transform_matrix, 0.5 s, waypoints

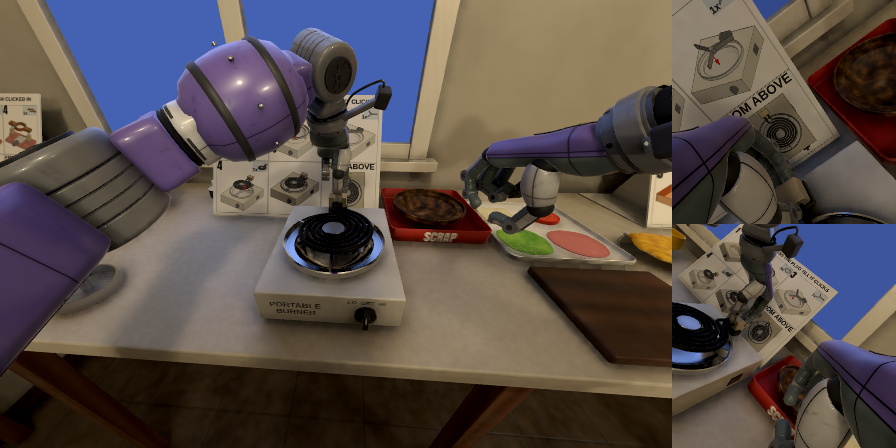R 492 -177 141, 19 8 -98, 91 36 21, 8, tips 17 30 106, 18 64 108, 6 44 74, -10 40 66. L 635 24 98, -22 -1 -98, -98 3 22, 19, tips 15 -29 124, 23 -64 125, 6 -64 124, -10 -43 56. Base. Head 3 33. Camera 219 5 296, 84 5 -54, 6 -100 0
right matrix: -0.367 0.910 0.192 0.492 0.930 0.359 0.079 -0.177 0.003 0.208 -0.978 0.141; gripper: 0.008; thumb: 0.017 0.030 0.106; index: 0.018 0.064 0.108; middle: 0.006 0.044 0.074; ring: -0.010 0.040 0.066
left matrix: -0.027 -0.975 -0.218 0.635 -1.000 0.030 -0.009 0.024 0.016 0.218 -0.976 0.098; gripper: 0.019; thumb: 0.015 -0.029 0.124; index: 0.023 -0.064 0.125; middle: 0.006 -0.064 0.124; ring: -0.010 -0.043 0.056
base: 0.000 0.000 0.000
head: 0.059 0.572

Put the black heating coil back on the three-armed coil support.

right gripper: 0.009; thumb: 0.017 0.029 0.106; index: 0.017 0.063 0.108; ring: -0.010 0.040 0.065
left matrix: -0.027 -0.975 -0.218 0.635 -1.000 0.030 -0.009 0.023 0.016 0.218 -0.976 0.090; gripper: 0.004; thumb: 0.016 -0.053 0.115; index: 0.022 -0.053 0.121; middle: 0.006 -0.054 0.121
